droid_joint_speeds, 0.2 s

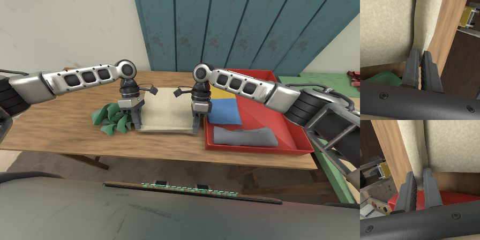R joints 64 17 -81 83 96 -100 -25, 341 -35 843, -54 4 -84, 84 4 -54, 12. L joints 66 46 -84 95 102 -96 -40, 335 196 843, -54 -12 -83, -84 0 55, 6. Torso joints 411. Base. Head 5 58. Camera 109 6 1270, 53 5 -85, 9 -100 0

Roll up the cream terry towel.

[-0.06, -0.41, -0.01, -1.12, 0.30, -0.38, -0.62, 0.92, -0.07, -0.45, -0.05, -0.95, 0.28, -0.41, -0.42, 0.96, 0.000, 0.000, 0.000, 0.00, 0.00, 0.00]
